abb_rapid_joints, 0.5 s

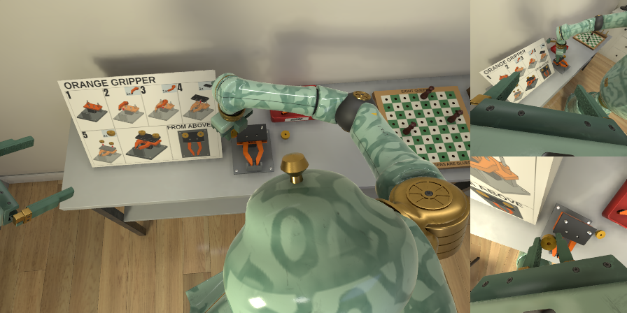R joints 62 26 -69 89 99 -116 -99, 482 -123 131, 0 0 -100, 24 -97 0, 28. L joints 51 72 -17 113 -86 91 -68, 423 267 466, 27 -77 -57, -96 -24 -13, 110. Torso joints 382. Base. Camera 97 67 993, 34 -17 -93, -47 -88 -1
T_ROB_R: MoveAbsJ [62.2,25.5,-69.0,89.2,99.1,-115.6,-98.6], vmax, fine, tool0;
T_ROB_R: g_MoveTo 28.2;
T_ROB_L: MoveAbsJ [51.4,71.7,-17.2,113.2,-86.4,91.1,-67.8], vmax, fine, tool0;
T_ROB_L: g_MoveTo 110.0;
Set_torso [382.2];
Set_base [0.0,0.0,0.0];

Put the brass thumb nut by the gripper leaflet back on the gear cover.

T_ROB_R: MoveAbsJ [58.7,27.0,-65.8,81.7,93.0,-109.7,-116.3], vmax, fine, tool0;
T_ROB_R: g_MoveTo 17.6;
T_ROB_L: MoveAbsJ [51.5,71.7,-17.3,113.2,-86.4,91.1,-67.8], vmax, fine, tool0;
Set_base [0.2,0.2,0.0];
